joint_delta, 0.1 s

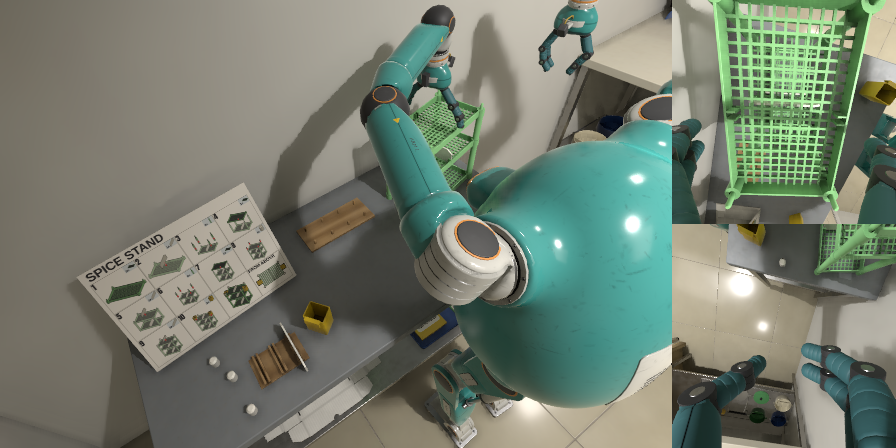R joints 85 104 -60 107 111 -100 10, 355 -436 343, 1 1 -100, 96 28 1, 36, tips 0 -27 145, 12 26 146, -12 26 146. L joints 109 11 -69 53 -84 97 -101, 476 -118 281, -1 -1 -100, -97 -23 1, 126, tips 0 88 137, 12 -87 138, -12 -87 138. Torso joints 486. Base. Camera -174 498 883, 60 -26 -76, -52 -85 -12

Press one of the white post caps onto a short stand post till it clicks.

R455512486586487590515501t500500500i500500500m500500500 L484593512620514518541500t500500501i500500500m500500500 B500500500
